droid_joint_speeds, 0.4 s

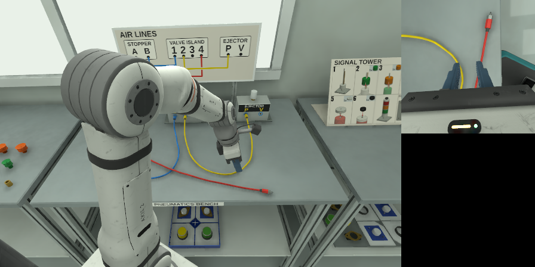R joints 1 6 126 -22 41 75, 475 -59 84, 15 -25 -96, -87 -50 -1, 30. Torso joints 370. Base. Camera -14 -224 648, 65 41 -64, 51 -86 -4

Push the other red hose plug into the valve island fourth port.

[0.45, 0.20, -0.04, -0.06, -0.14, 0.11, 0.72, 0.000, 0.000, 0.000, 0.000]
